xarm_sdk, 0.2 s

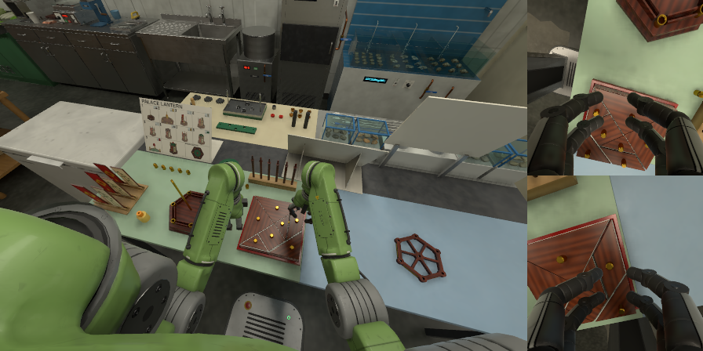R 454 -52 992, 2 1 -100, -24 -97 -2, 30, tips 18 -23 147, 18 23 147, -18 23 147, -18 -23 147. L 362 187 1018, -1 2 -100, 96 27 0, 30, tips 18 23 147, 18 -23 146, -18 -23 147, -18 23 147. Base. Camera 105 18 1659, 59 15 -79, 24 -97 0
right.set_servo_cartesian([454.0, -52.2, 992.3, -179.1, -0.9, -13.7])
right.set_gripper_position(203)
right.move_thumb(18.5, -23.3, 147.1)
right.move_index(18.4, 22.8, 146.7)
right.move_middle(-18.4, 22.6, 146.6)
right.move_ring(-18.4, -22.5, 146.8)
left.set_servo_cartesian([362.1, 186.5, 1018.4, -179.9, -1.2, 105.5])
left.set_gripper_position(202)
left.move_thumb(18.1, 22.8, 146.6)
left.move_index(18.4, -23.2, 146.4)
left.move_middle(-18.4, -23.0, 146.7)
left.move_ring(-18.4, 22.6, 146.6)
base.move(0.0, 0.0, 0.0)

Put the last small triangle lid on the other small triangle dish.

right.set_servo_cartesian([443.1, -92.6, 1004.2, -180.0, -0.2, -19.2])
right.set_gripper_position(205)
right.move_thumb(18.5, -23.4, 147.0)
right.move_index(18.4, 23.1, 147.0)
right.move_middle(-18.4, 22.8, 146.6)
right.move_ring(-18.4, -22.7, 146.8)
left.set_servo_cartesian([362.2, 186.6, 1018.3, -179.9, -1.2, 105.5])
left.set_gripper_position(200)
left.move_thumb(18.1, 23.2, 146.2)
left.move_index(18.4, -22.6, 146.9)
left.move_middle(-18.4, -22.9, 146.8)
left.move_ring(-18.4, 23.0, 146.7)
